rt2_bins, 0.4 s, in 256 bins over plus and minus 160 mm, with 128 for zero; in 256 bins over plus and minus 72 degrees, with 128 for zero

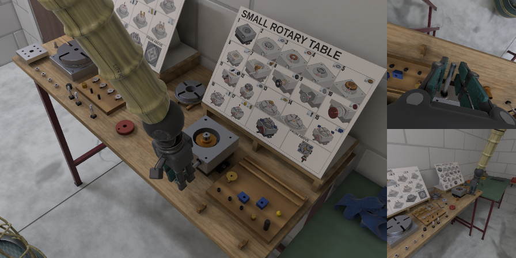R 575 -567 923, 18 -1 -98, 8 100 0, 26. Base. Camera 181 -946 1650, 53 45 -71, 65 -76 0

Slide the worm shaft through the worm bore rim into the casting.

0 128 128 128 128 128 128 254 128 128 128
